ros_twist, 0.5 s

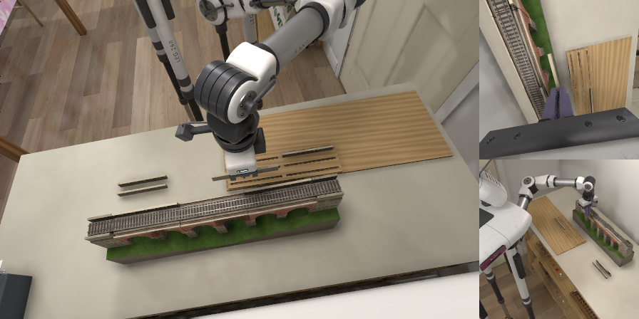R 704 -216 191, 0 0 -100, -91 40 0, 4. Base. Camera 932 -302 670, -46 16 -87, 52 85 -12

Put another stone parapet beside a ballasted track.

twist: {linear: {x: 0.001, y: -0.154, z: 0.029}, angular: {x: 0.00, y: -0.01, z: 0.02}}
gripper: {position: 0.005}
cmd_vel: {linear: {x: 0.000, y: 0.000}, angular: {z: 0.000}}
